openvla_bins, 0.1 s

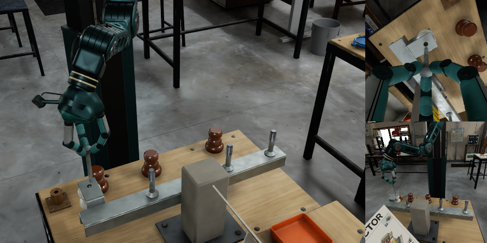R -221 59 984, -2 83 56, 54 -47 70, 13, tips 0 -15 151, 13 7 151, -13 8 152. Base. Camera 878, 1 -83 -56

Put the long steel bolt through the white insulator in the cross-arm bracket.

126 130 130 128 128 127 0 128 128 128 128 128 128 128 128 128 128 128 128
